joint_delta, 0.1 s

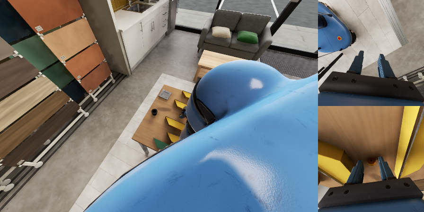R joints 68 -5 102 22 -95 -84, 281 -488 34, 35 13 -93, -32 95 1, 42. L joints 88 -6 105 0 -99 -110, 90 532 31, 0 0 -100, 38 93 0, 40. Torso joints 758. Base. Camera 82 -46 854, 41 -36 -84, -66 -75 0

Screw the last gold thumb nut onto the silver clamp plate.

R489495482498529510500 B500500500
